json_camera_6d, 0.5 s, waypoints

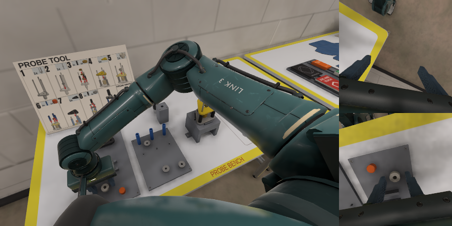R -209 231 497, 0 70 72, -90 31 -30, 44. L -433 279 266, 0 70 72, -74 49 -47, 110. Base. Head -26 46. Camera 1352, 0 -70 -72
{"right": {"position": [-0.209, 0.231, 0.497], "rotation": [0.426, 0.649, -0.630, -0.905, 0.306, -0.296], "gripper": 0.044}, "left": {"position": [-0.433, 0.279, 0.266], "rotation": [0.677, 0.526, -0.514, -0.736, 0.488, -0.469], "gripper": 0.110}, "base": [0.000, 0.000, 0.000], "head": [-0.450, 0.798]}

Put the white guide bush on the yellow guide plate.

{"right": {"position": [-0.208, 0.233, 0.499], "rotation": [0.426, 0.649, -0.630, -0.905, 0.306, -0.297], "gripper": 0.004}, "left": {"position": [-0.433, 0.278, 0.266], "rotation": [0.677, 0.526, -0.514, -0.736, 0.488, -0.469], "gripper": 0.110}, "base": [0.000, 0.000, 0.000], "head": [-0.450, 0.798]}
